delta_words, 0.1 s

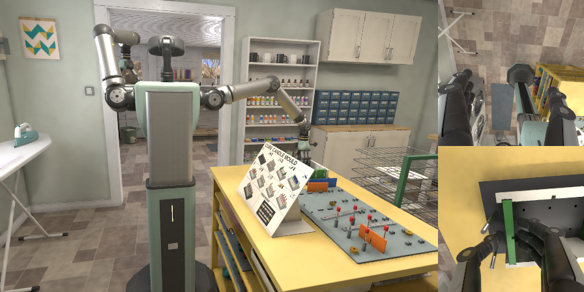R 542 527 1583, 2 100 -3, 23 -3 -97, 22, tips 0 -21 145, 23 19 146, 0 19 146, -23 19 146. L -585 69 1721, 0 100 0, 97 0 23, 126, tips 0 76 145, 23 -74 147, 0 -74 147, -23 -74 147. Base. Camera 1432, 1 26 96, 100 -3 0

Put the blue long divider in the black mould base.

R up 34 near 1 cw 1 open 1t500500500i500500500m500500500r500500500 L left 1 tipaway 0 B500500500
